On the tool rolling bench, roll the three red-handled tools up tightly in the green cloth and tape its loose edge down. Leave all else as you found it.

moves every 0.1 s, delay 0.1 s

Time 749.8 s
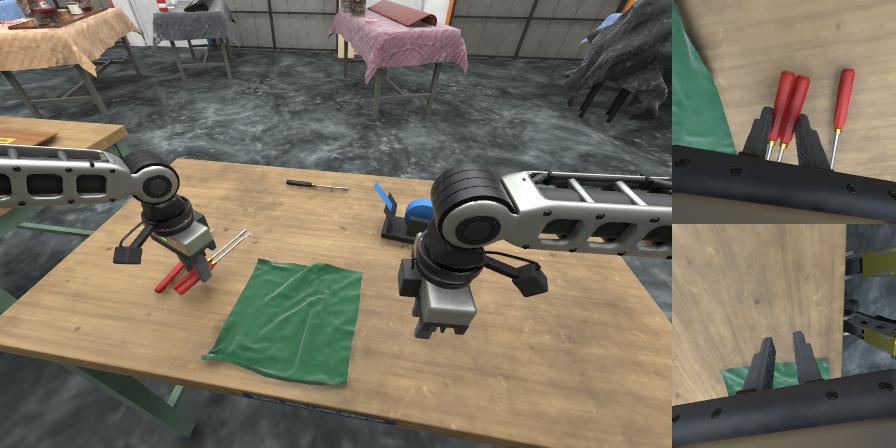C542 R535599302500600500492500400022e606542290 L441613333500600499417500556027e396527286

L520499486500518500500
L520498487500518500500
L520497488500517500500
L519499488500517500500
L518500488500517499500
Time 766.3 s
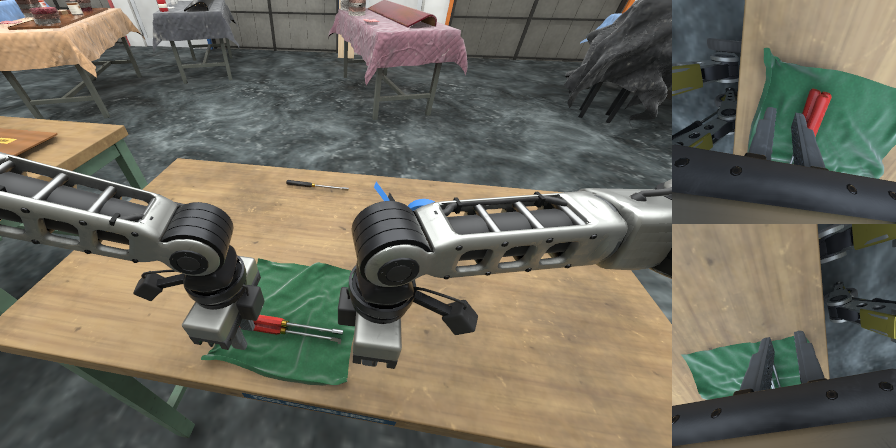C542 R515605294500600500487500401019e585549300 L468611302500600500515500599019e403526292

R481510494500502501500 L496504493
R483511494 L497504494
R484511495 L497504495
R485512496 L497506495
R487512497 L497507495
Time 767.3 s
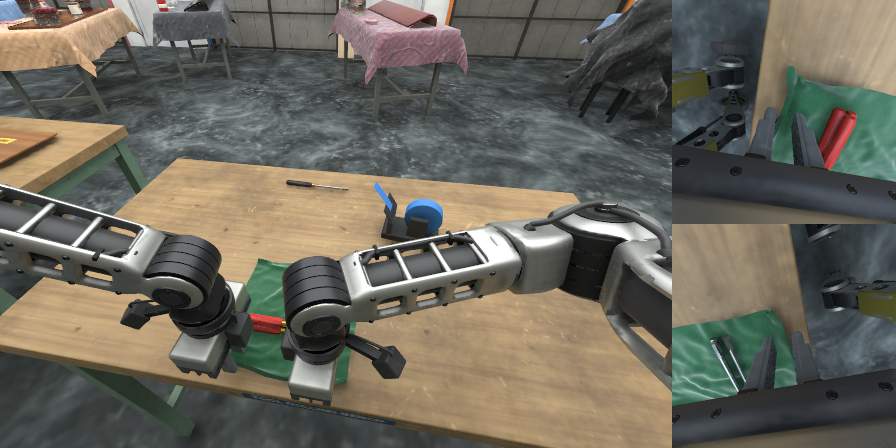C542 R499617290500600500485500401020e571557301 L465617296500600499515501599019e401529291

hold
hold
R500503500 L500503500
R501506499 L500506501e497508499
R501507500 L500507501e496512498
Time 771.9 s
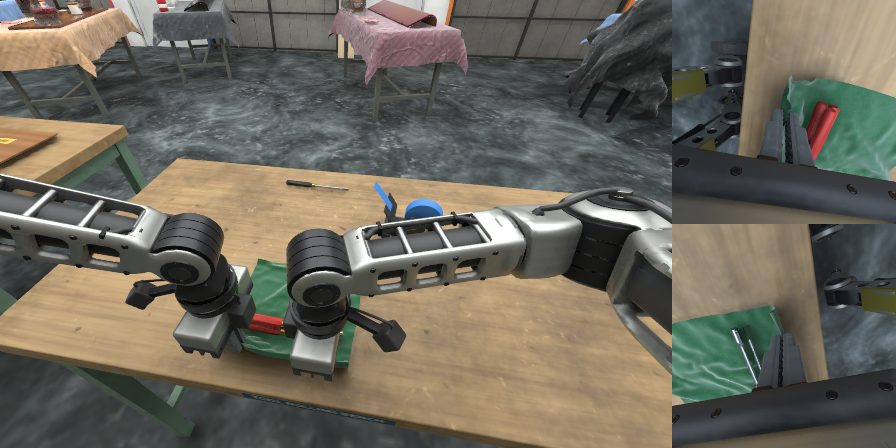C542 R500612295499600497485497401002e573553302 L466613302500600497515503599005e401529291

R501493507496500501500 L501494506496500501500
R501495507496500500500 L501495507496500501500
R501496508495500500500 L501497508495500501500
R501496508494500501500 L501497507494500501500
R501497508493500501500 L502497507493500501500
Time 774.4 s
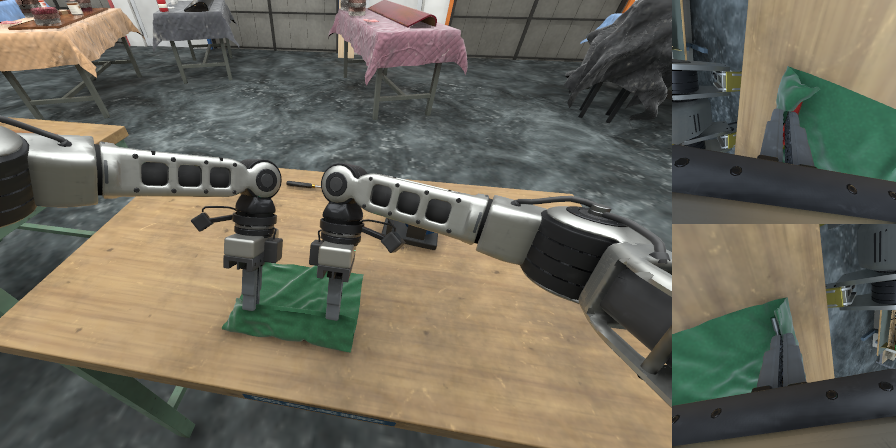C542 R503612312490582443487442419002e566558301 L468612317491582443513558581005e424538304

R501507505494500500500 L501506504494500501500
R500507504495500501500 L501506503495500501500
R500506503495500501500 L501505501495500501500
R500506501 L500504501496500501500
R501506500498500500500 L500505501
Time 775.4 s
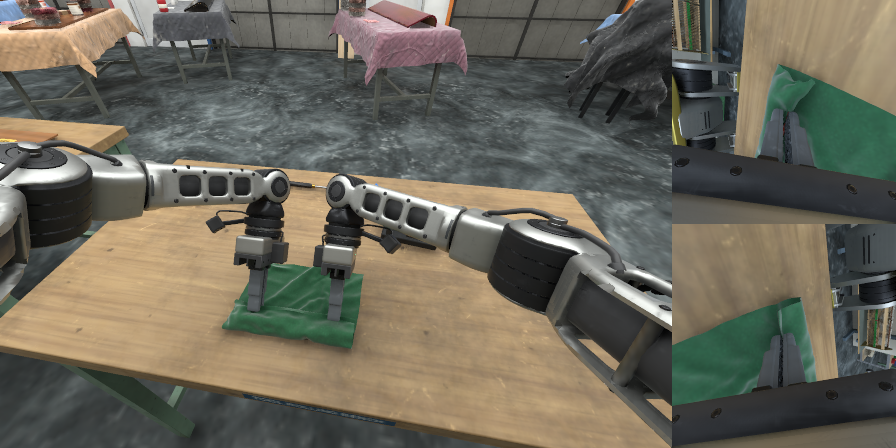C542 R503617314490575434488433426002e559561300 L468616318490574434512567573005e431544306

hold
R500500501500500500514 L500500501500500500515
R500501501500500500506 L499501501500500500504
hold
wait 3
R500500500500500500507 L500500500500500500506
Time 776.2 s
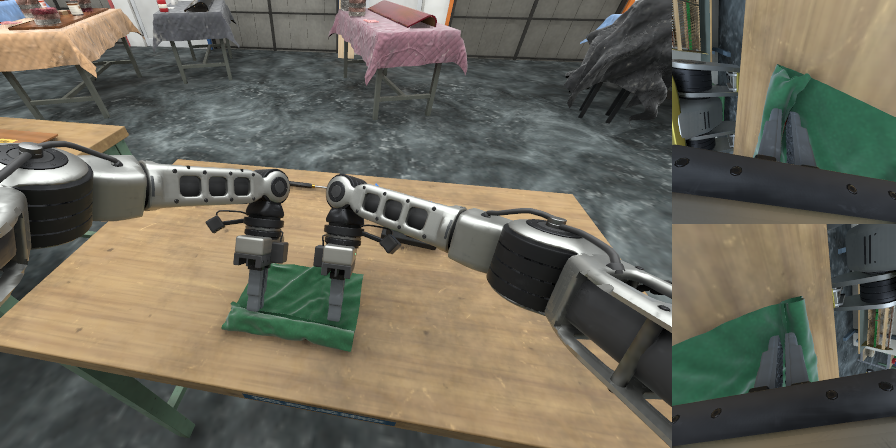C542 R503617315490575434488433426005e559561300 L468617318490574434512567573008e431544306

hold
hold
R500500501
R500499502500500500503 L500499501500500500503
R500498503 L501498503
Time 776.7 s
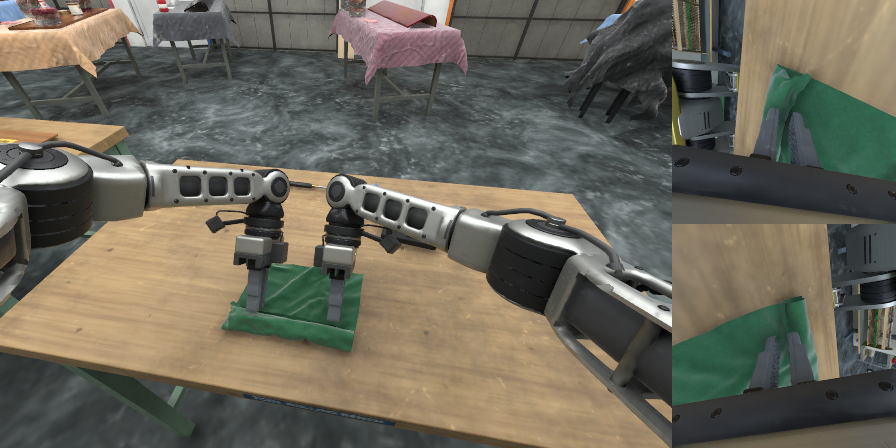C542 R504617315490575434488433426015e558561300 L468616318490574434511567573017e431544306

R500496504500500501504 L501496504
R501494505 L501495505
R502493506502500499500 L501494507502500500500
R502493506505500499500 L502493508506500499500
R502492507508500499500 L502492509508500499505e494485500
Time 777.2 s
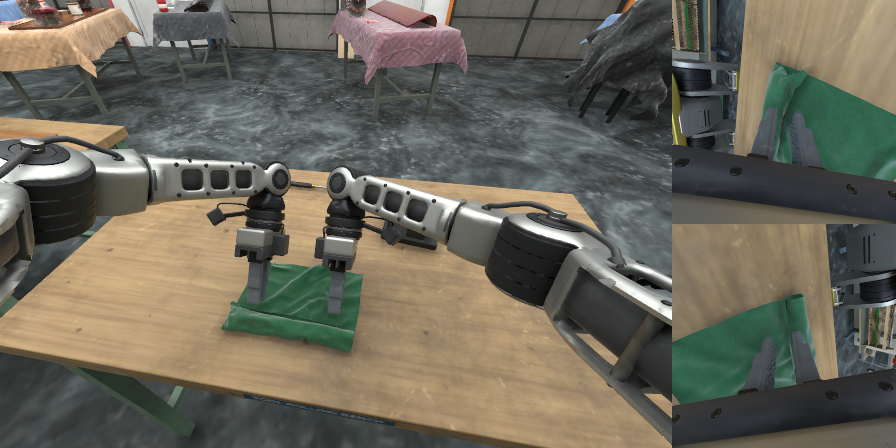C542 R504614318490577437488436424019e559559301 L469614322490577437512564576017e431542306

R502490509509500498500e510489505 L503491511509500498500
R502492508507500498500 L502492509507500499497
R500496504
L500500501
hold
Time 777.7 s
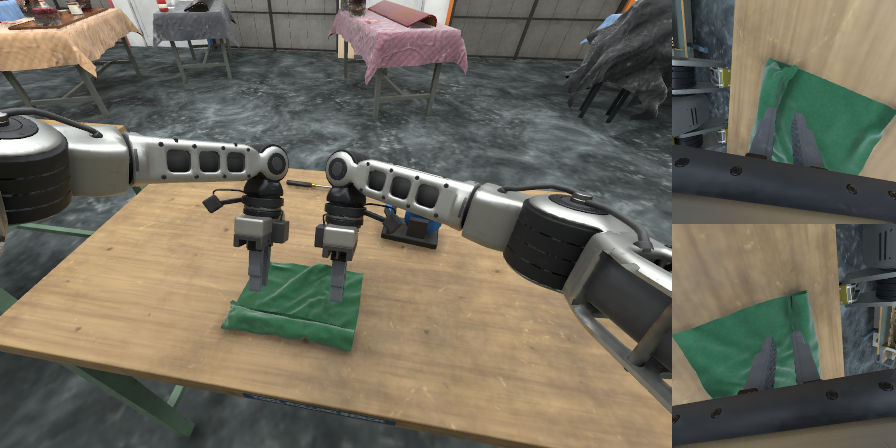C542 R505610321491583445487444418019e562555303 L469610325491583444513556582019e430537306

hold
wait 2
R503501510507500499500 L503501510508500498500
R505502520515500498500 L506502520515500497500
R504502523517500497500 L506502522517500497500
R503503521517500497500 L505503520517500497500
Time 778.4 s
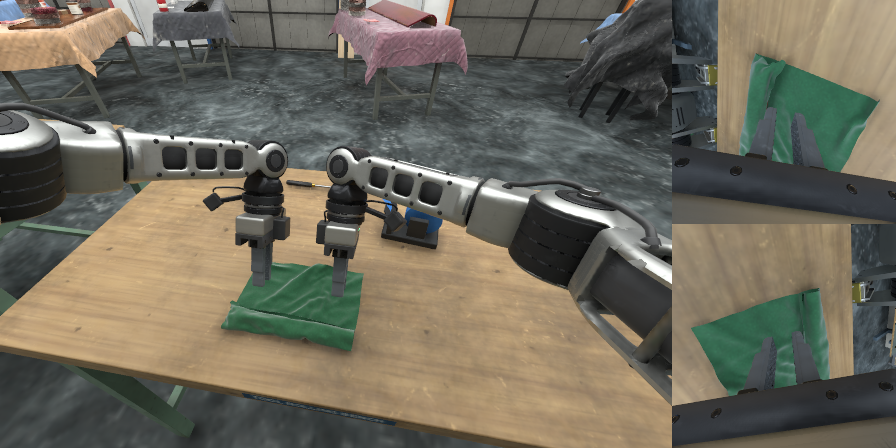C542 R506611326493590457486457411019e564552303 L471610331494590457514544589019e428534306

R503503519517500497500 L503503519517500497500
R504503516517500497500 L503503517517500497500
R503504513514500498500 L503505514514500498500
R503505511510500499500 L503506511510500499500e498496499
R502507510508500499500 L502508509508499499500e498497499
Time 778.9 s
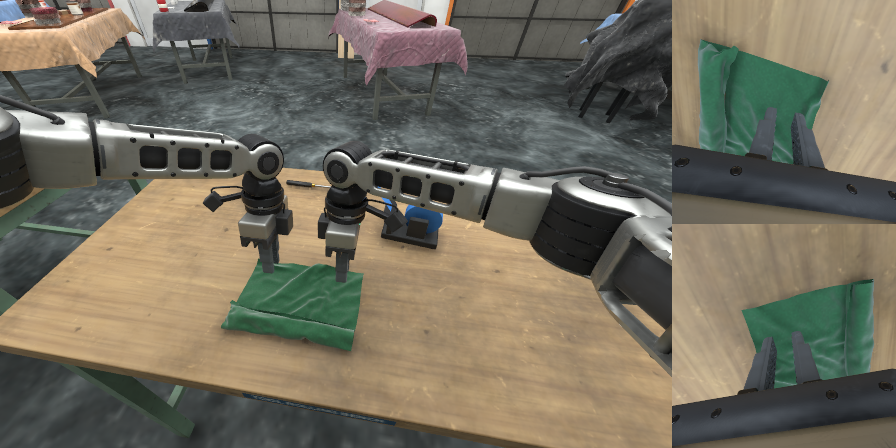C542 R507613336497599485485485402019e569550304 L473613340498599485515515598019e424532304

R502508508508500499500 L502509508508500498500
R502510506508500498500 L502511506508500498500
R502511505507500498500 L502511505508500499500
R501507503505500499500 L501507503
hold
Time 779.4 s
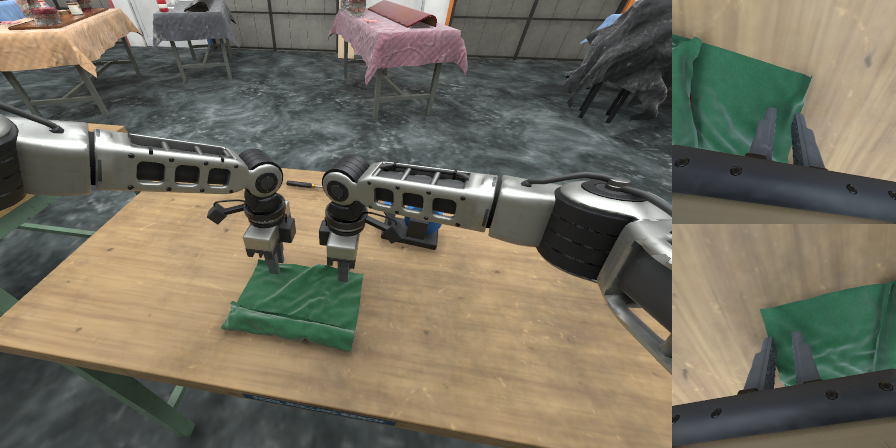C542 R508618339500600499485499401019e570551303 L474618344500600499515501599019e422533304

hold
hold
R500502500 L501502500
R500505500 L501505500
R499506500 L500506500
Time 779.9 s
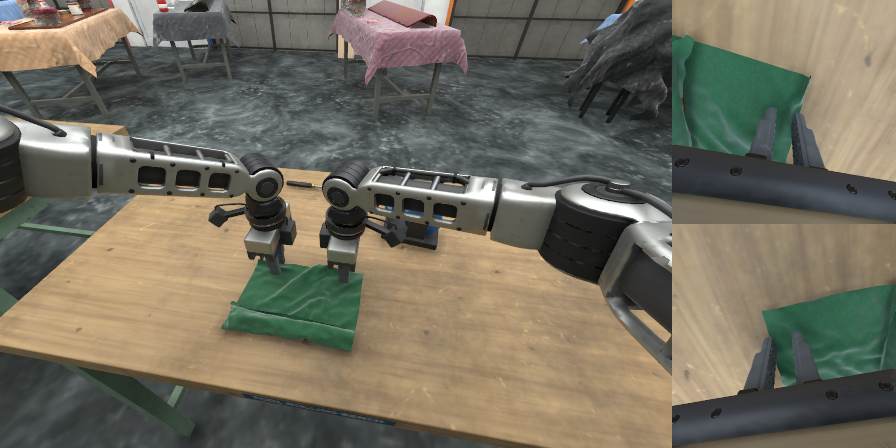C542 R509619339500600500484500401019e570552303 L474619344500600499515501599019e423534304

R500505500 L499505500
R500504499 L500504500
R500503500 L500503500
hold
hold
R500501500500500500496 L500502500500500500497
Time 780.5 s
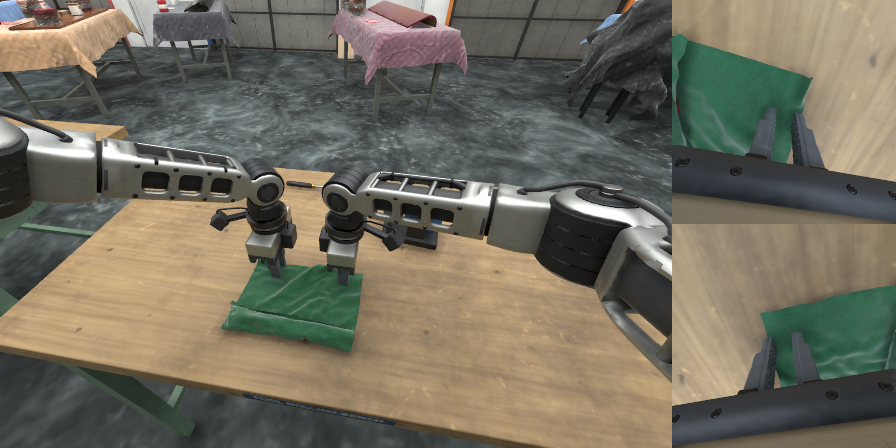C542 R508621340500600500485500401019e569553303 L474621344500600500515500599019e423535304

hold
L499502499
R500501500
R500501499500500500497 L499502499500500500497
L499502499500500500497
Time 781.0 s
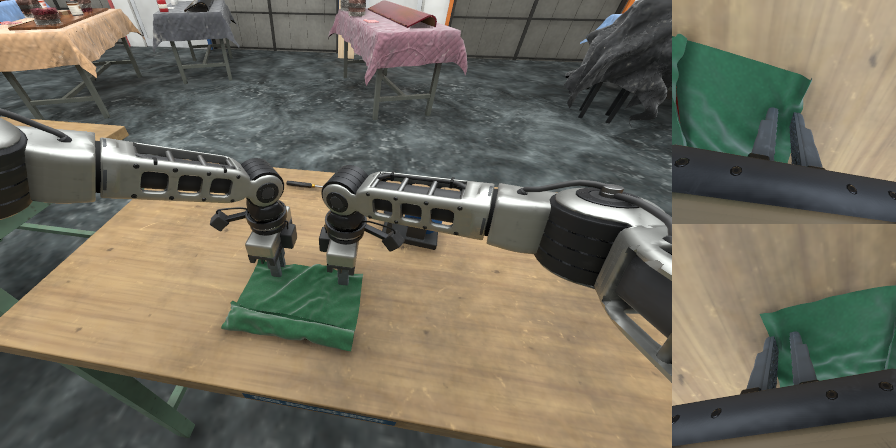C542 R508621339500600500485500401012e569553303 L474621344500600500515500599013e422535304

R500501499500500500497 L499502499500500500497
L499502498
R500500499500500500497 L500502498499500500497
R500500498 L500502497
R500501498500500500504 L500502497500500500497
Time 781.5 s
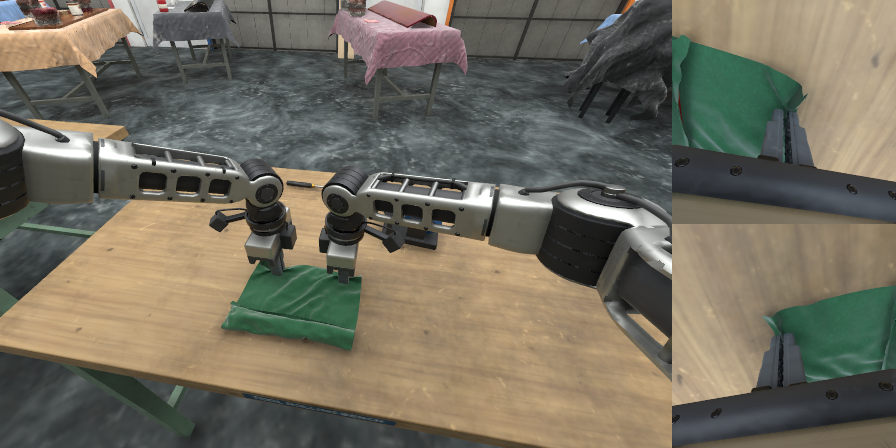C542 R508621338500600501485501401002e570553303 L474621343500600500515500599005e422535304

L499502497
R499501498 L499502498500500500505
L499502498
hold
hold
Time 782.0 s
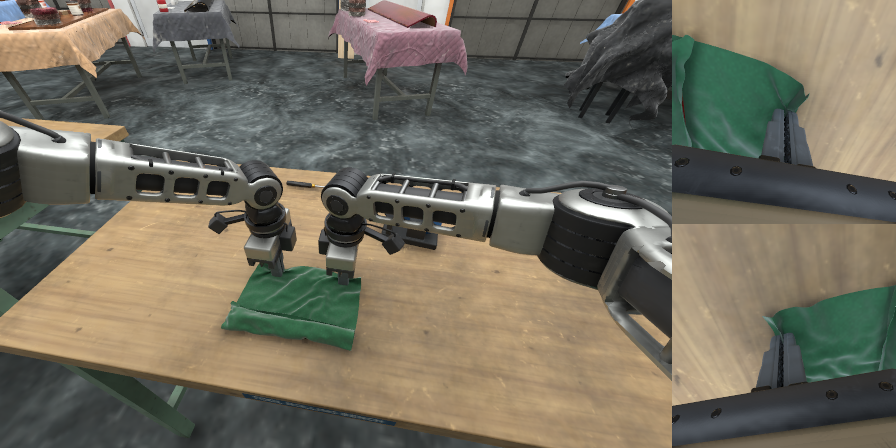C542 R508621338500600501485501401003e570553303 L474621342500600501516499599003e422534304

R500501500499500500495 L499502499499500500495
Re500497501
hold
hold
hold
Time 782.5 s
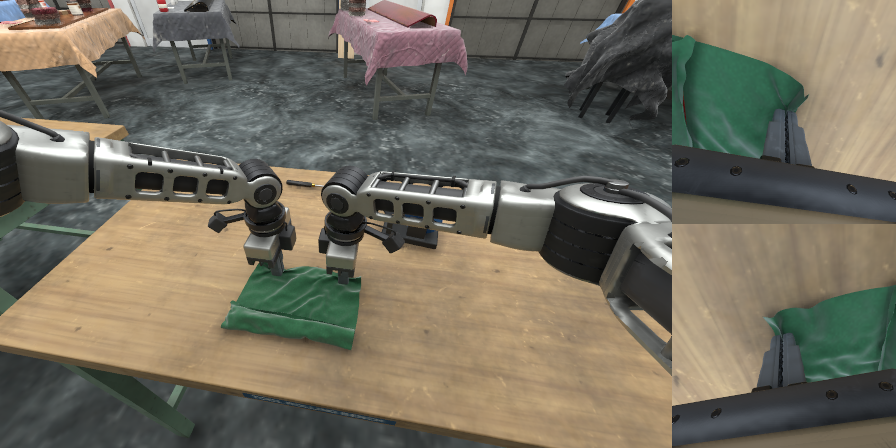C542 R508620338500600500485500401002e570552303 L474620342501600500516500599002e421534304

hold
R500498499 L499499499
R500495498e502499500 L499496498e500494500
R499491498e503495501 L500491498
R499488497 L500488497
R499486495 L499485496
R499484494 L499483494
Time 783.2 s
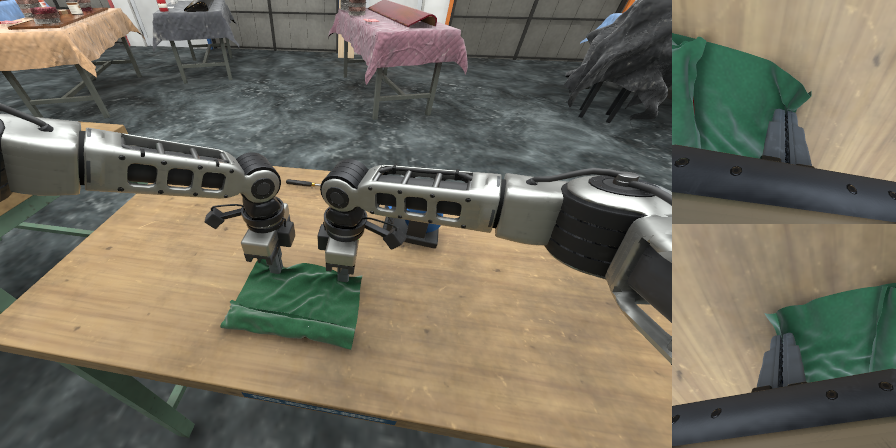C542 R508615336500600500485500401002e571549304 L474616341500600500516500599002e420530303

R499482493 L499481492
R499481491 L498481490
R498482489 L499482490
R498484489 L498484489e494487496
R498485487 L498485489
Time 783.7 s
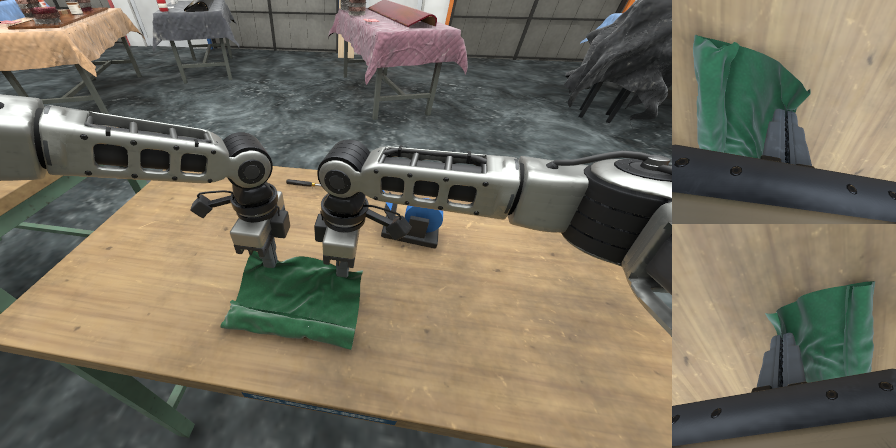C542 R507606331500600500485500401002e574544304 L473606336500600500516500599002e415524300

R497485486 L498486488
R497487485 L497488486
R497488485 L497490486
R498491484 L497492485
R497493484 L497493484
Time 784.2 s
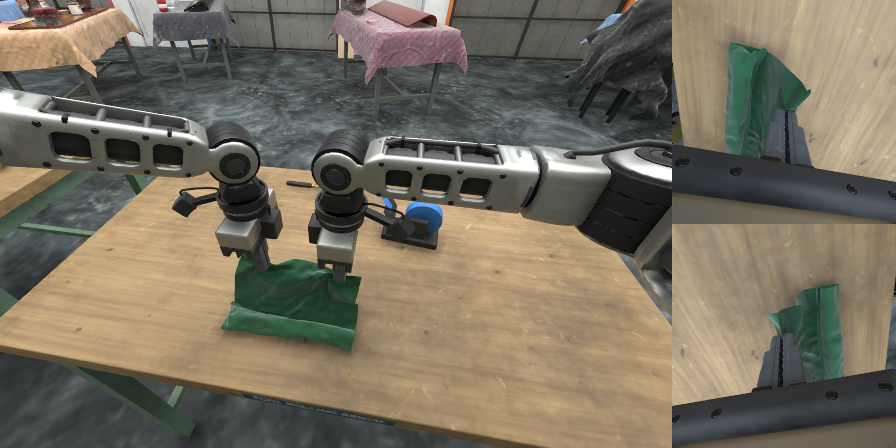C542 R506599323500600500485500401002e576542304 L472600329500600500516500599002e411521297

R497494484 L497493484
R497494484 L498494484
R497496484 L497497483
R497498485 L497498484
R498499490 L498499490
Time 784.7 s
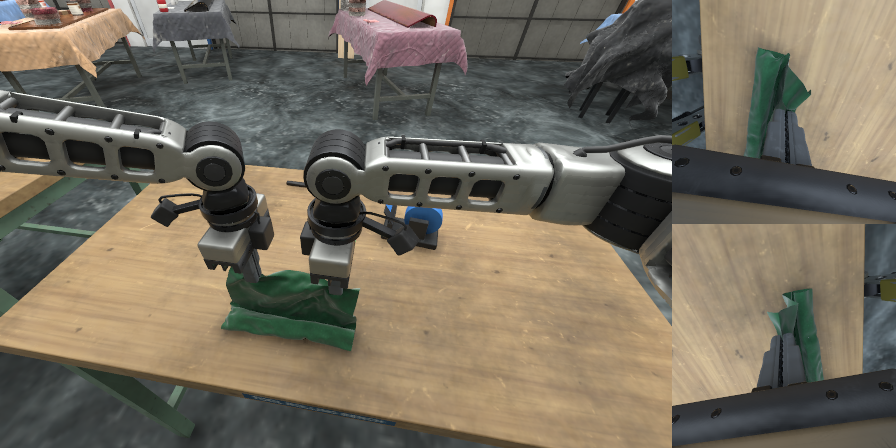C542 R504596314500600500485500401002e576542304 L470597319500600500516500599002e406519293

hold
hold
hold
R499500492501500500500 L499500493501500500500e499496497
R498500485502500500500e500498500 L498501486502500500500
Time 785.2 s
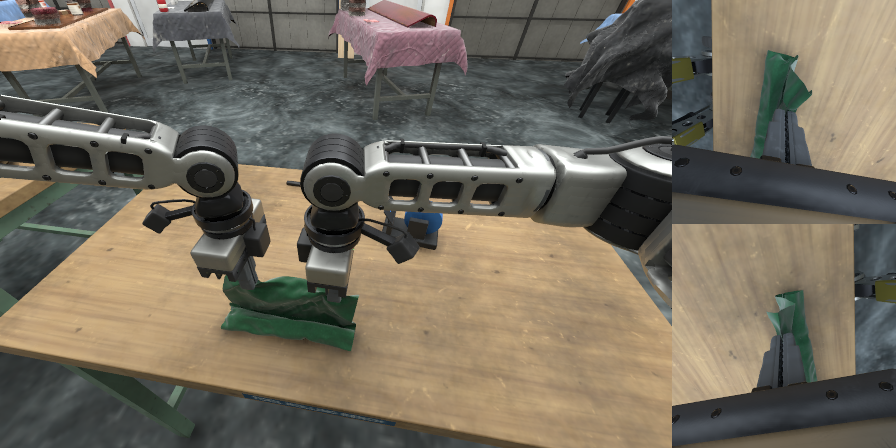C542 R504596312500600500485500401002e576542304 L470597317500600500516500599002e406518292

R498500483503500499500 L497500483502500500500
R497500483 L497501484502499499500
R497501484502500500500 L497502485502499499500
R498501485502500500500 L497502486502500500500
R498503485502500499500 L498504486502500500500
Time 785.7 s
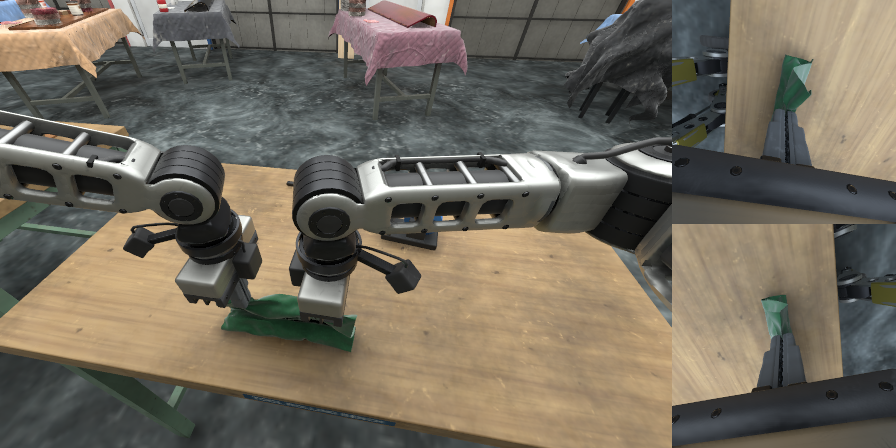C542 R503597303500600505484505401002e574542304 L469598309501600504515496599002e402518289

R498506485503500499500 L498506486503500500500
R498510486503500500500 L498509487503500499500
R498513486503500500500 L498512488503500499500
R497514488503500499500 L498513489503500500500
R497514491503500499500 L498513491503500500500
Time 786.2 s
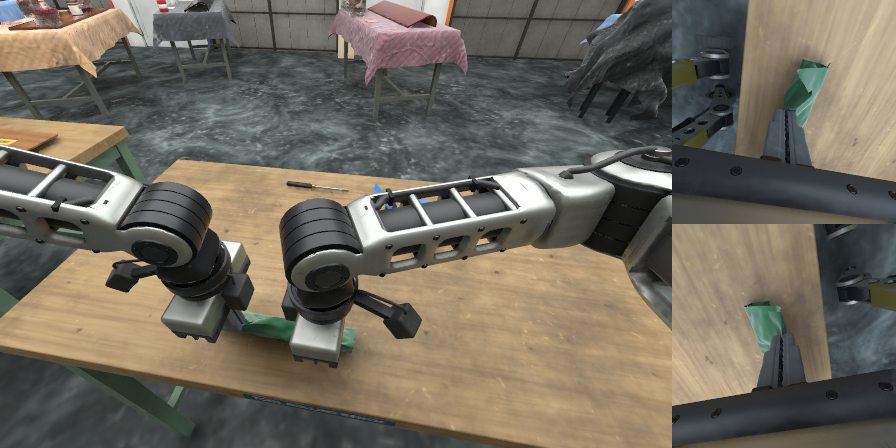C542 R502602295501599510484510402002e571545304 L468602302502599510515490598002e400521289

R498514492 L498513493
R498514493502500500500 L498513494502500499500
R498513495503500500500 L499513495503500499500
R499513496 L500513496
R500513497502500500500 L500513497502500500500
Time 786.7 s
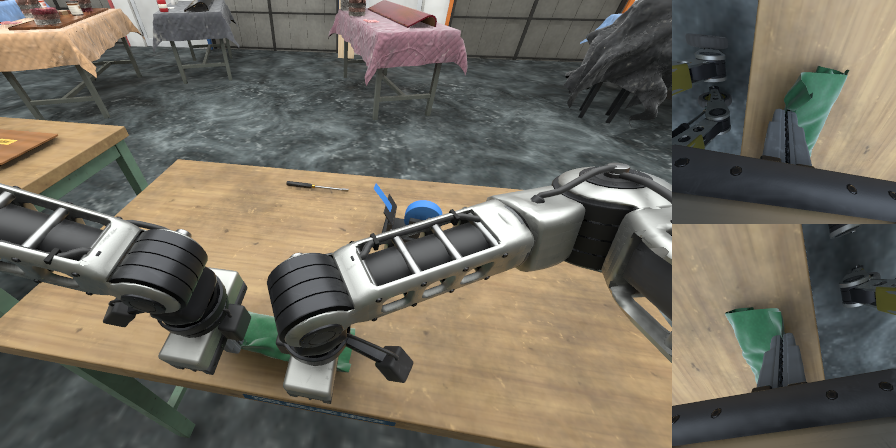C542 R501609291502599515484515402002e568549304 L467610298503599515515485598002e400526289

R500512499 L500512499502500500500
R500507499502500500500 L500507499
L500502500501500500500
R500500500
hold
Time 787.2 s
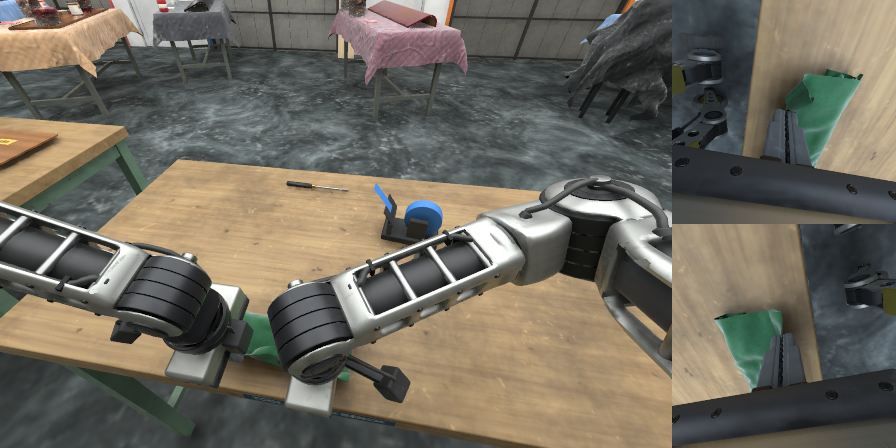C542 R501614291502598518484518403002e567551304 L467614297503598517515483597002e400529290

R500501501 L500501500
R500506501499500500500 L501505500499500500500
R500511502 L501510501e502509502
R500511502498500500500 L500511502499500500500e500512500
R500509502e501502501 L500510502498500500500e499511499
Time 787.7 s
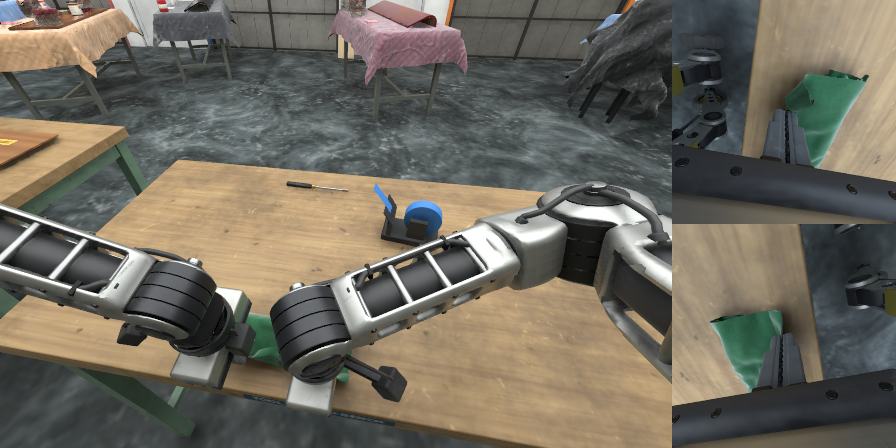C542 R500617291502599516484516403002e568552303 L467617298503599516515484598002e401532290

R500507503499500500500 L500507502
R500505503498500500500 L500505502499500500500
R501504501496500501500 L500504501496500501500
R501502500495500501515 L500503500494501501514
R500501499495500501508 L501501500495500501508
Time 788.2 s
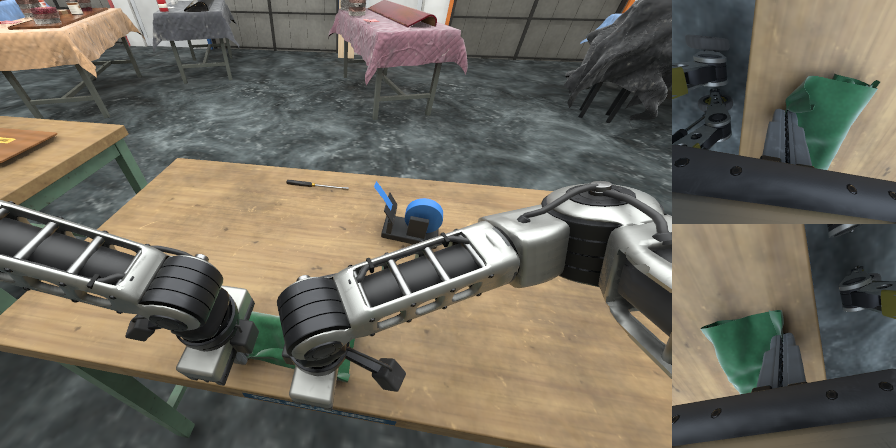C542 R501619292502599510484510402012e569552303 L467619298502600509515491598012e401532291

R499501498497500501506 L500500498497500501506
R500500496498500500500 L499500496498500500500
R500500495498500500500 L499500495498500500500
R499500496 L500500496
hold
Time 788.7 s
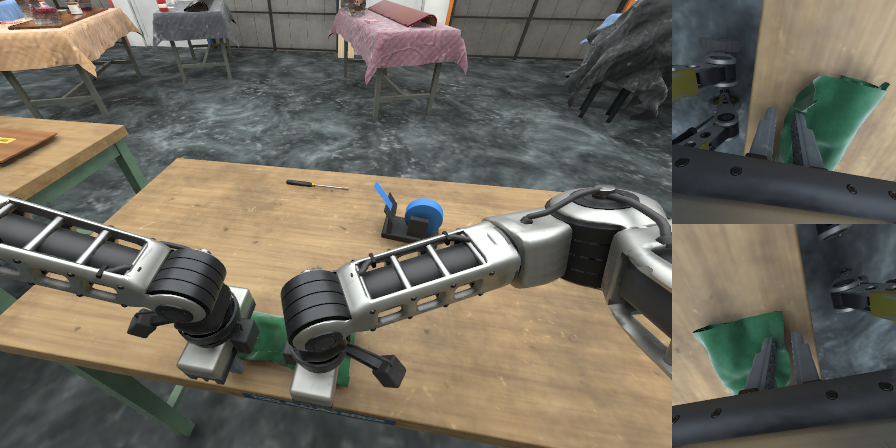C542 R501619290501600505484506401018e570553303 L467619297501600505515495599018e402532291

hold
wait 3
R499498501497500501506 L501498501497500501506
R498496503495500501514 L502496502495500501514
R499498504496500501500 L503498504496500500500
R499501503 L503501505
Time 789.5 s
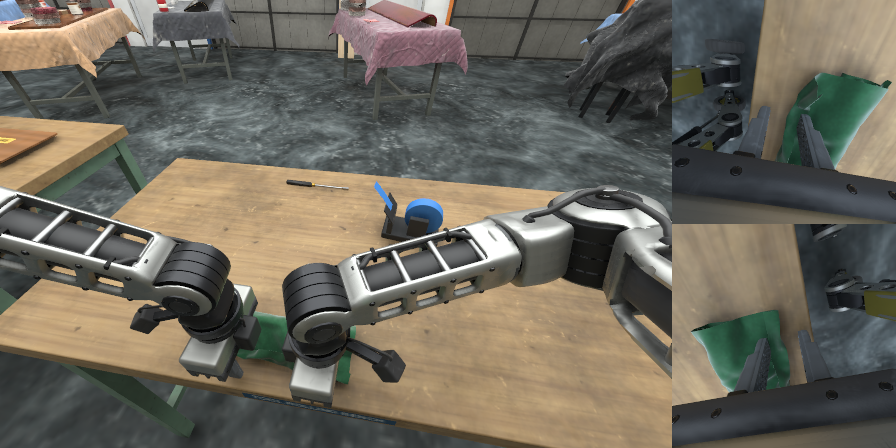C542 R500618291500600501484501401032e571553303 L468618297500600500515500599032e403531292

R499503501 L502503503
R499504500 L500503501
R500504500 L499503500
R500503500 L500503500
L500502500
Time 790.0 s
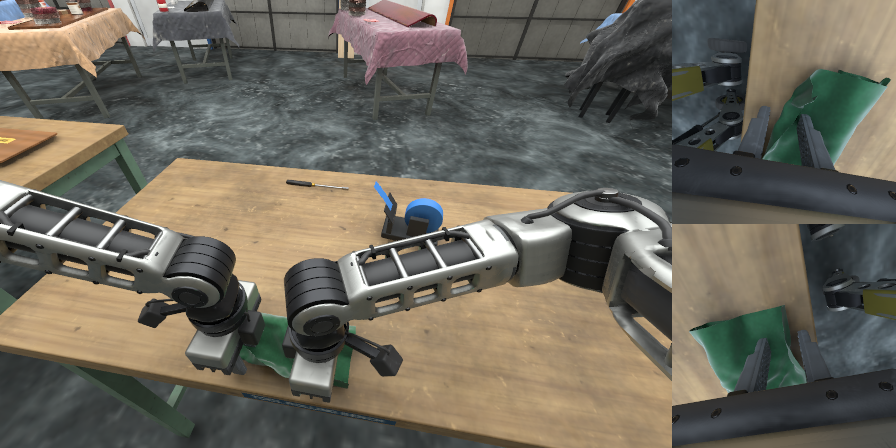C542 R500620292500600500484500401032e571554302 L468619298500600500515500599032e404532293

hold
R500500500500500500497 L500500500500500500497
L500500500500500500507
R500500499500500500497 L500500499500500500497
R500500498
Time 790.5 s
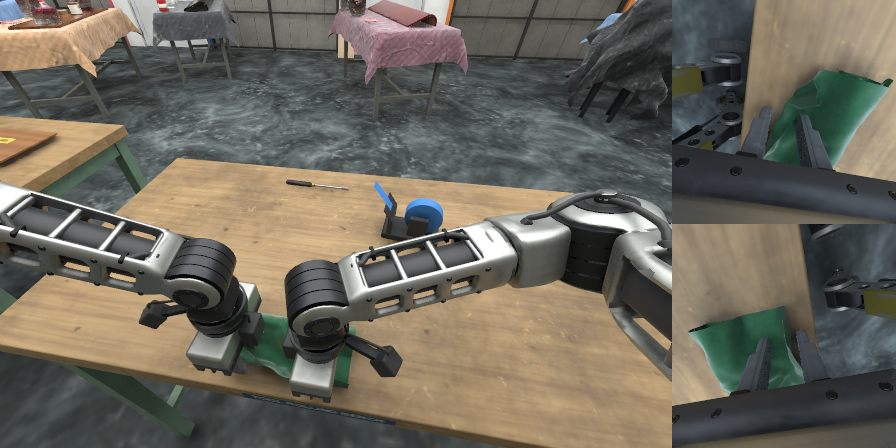C542 R500620292500600500484500401026e570554302 L468620298500600500515500599029e404532293

R500500498500500500497 L499500498500500500497
R499500497 L499500497
R499500496500500500497 L499500496500500500497
R499500495 L499500496
R499500495500500500497 L499500496500500500497
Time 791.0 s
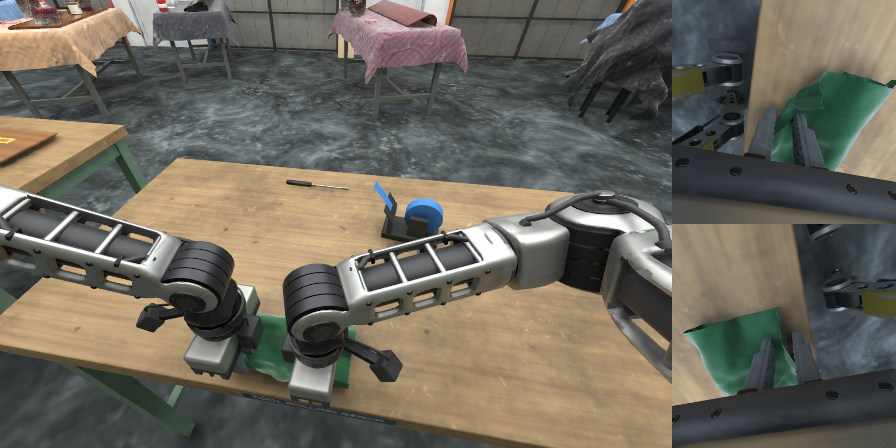C542 R499620290500600500484500401020e570554302 L468620297500600500515500599020e403533293

R499500494 L499500495
R499500493500500500497 L499500494
R499500493 L500500493
R499500493500500500497 L499500493500500500495
R499500492 L498500492
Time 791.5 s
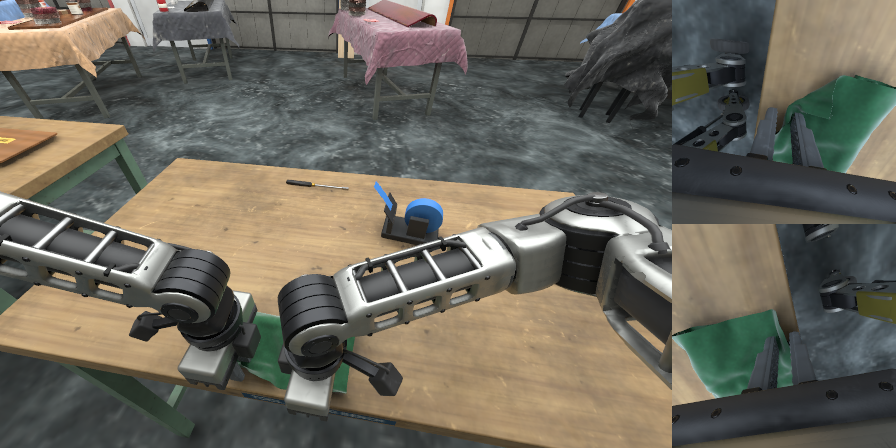C542 R499620286500600500484500401011e569555302 L468620294501600500515500599012e402533292

R498500492 L498500492
R499500495 L499500495
hold
R500500500
hold
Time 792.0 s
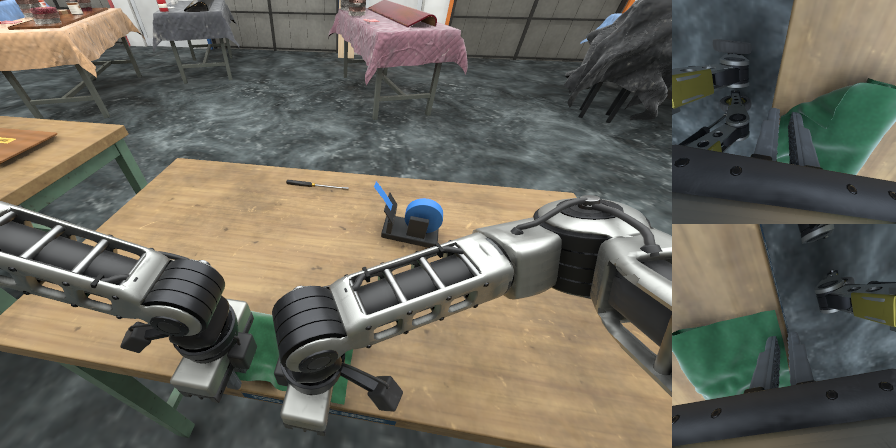C542 R498620284500600500484500401011e568556302 L467620291500600500515500599012e402533291

R500499500 L500499500500500500503
R501495500 L500495500
R502491500 L501490500500500500494
R502489499 L501490501
R503489500500500500503 L502493503500499500493
R509488502 L504496507500493500500
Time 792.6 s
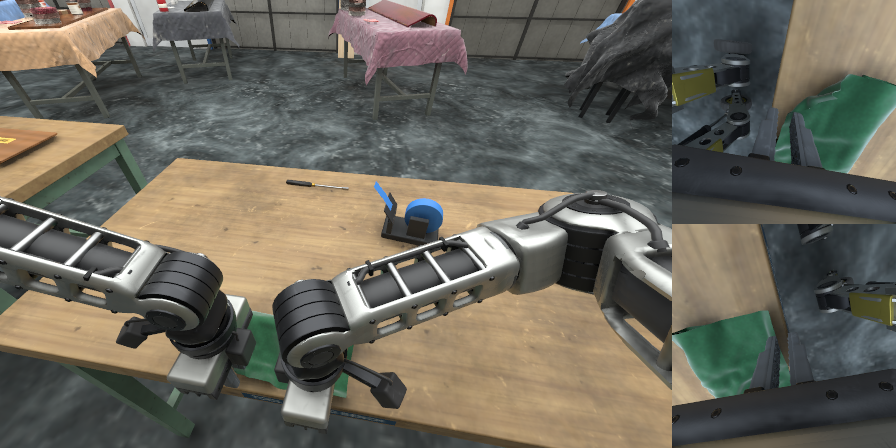C542 R499616283499600500484500401011e569553303 L467616291500600500515500599015e401531291

R516487506500500500506 L507498513500486500500e508497506
R524487511 L510499516500483500500
R529487515 L511499516500483500500
R530488517e532484493 L509501514500483500500
R528490517 L507503512500483500500
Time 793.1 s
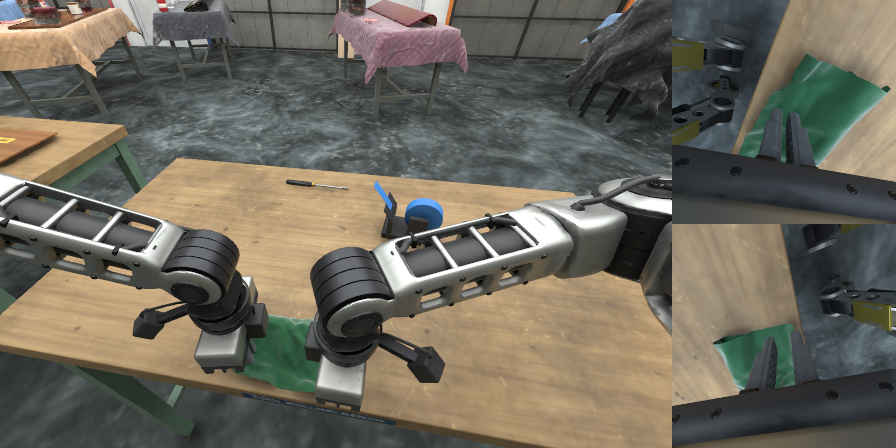C542 R511609289499600500484500401017e584547301 L472615299500600500488500599007e406531295

R525492516 L506504509500483500504
R522494515500500499504 L504505506500485500504
R520494515 L502506504500491500497
R519494515 L501507501
R518495516 L500507500
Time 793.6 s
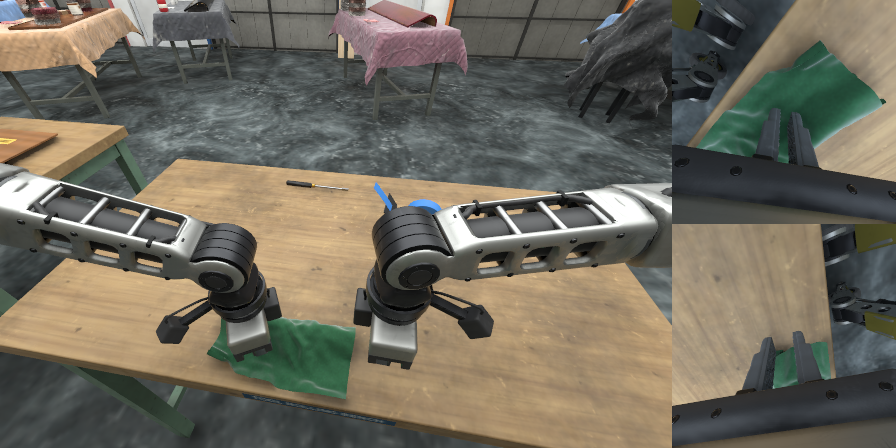C542 R524605298500600500484500401021e597543296 L474619303500600499464501593006e408535296

R517496517 L500505500
R516498518 L499503500500499500497
R515500517 L497501499
R509500510 L496500498500499500507
R503500504500500500500 L495500498
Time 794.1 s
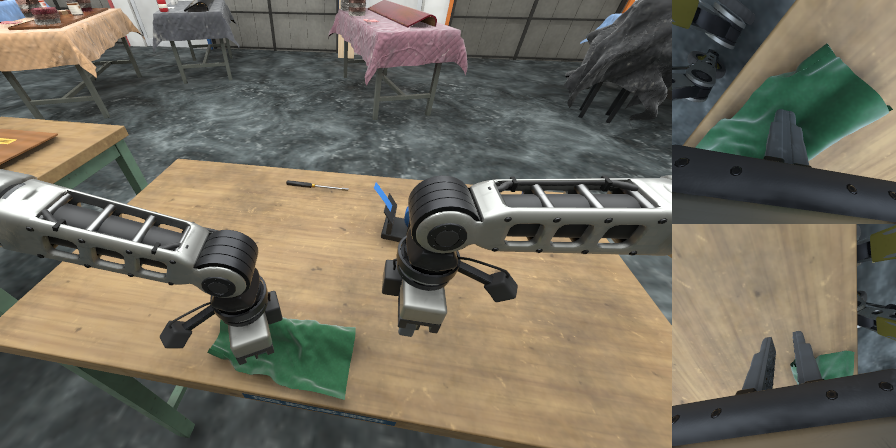C542 R532604307500600500484500401021e603541293 L473620302500600500463501593001e407535296

L493500498500499500500
L493500498
L493500497500499500500
R500500499 L492500496500499500500
L491500496500499500500
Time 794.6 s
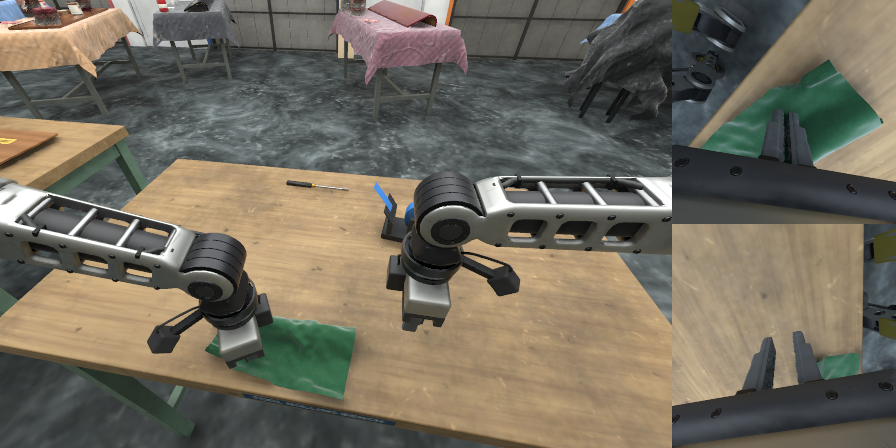C542 R533604308500600500484500401021e603541293 L470620301500600500461501592004e404535293

L491500497500499500500
L491500497500499500500
L492500497500499500500
L493499497
L493499497
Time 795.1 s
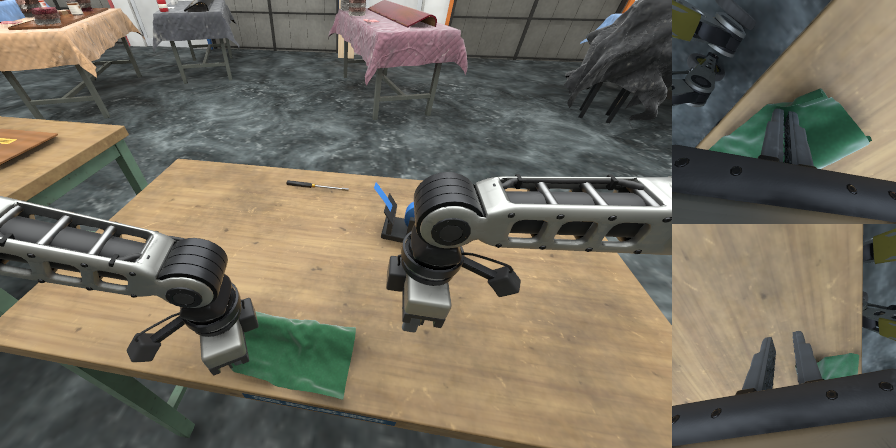C542 R533604307500600500484500401021e603541293 L465620299501600500459501591004e399535289

L493500497
L493501497
L493501497
L493500496
L493500496
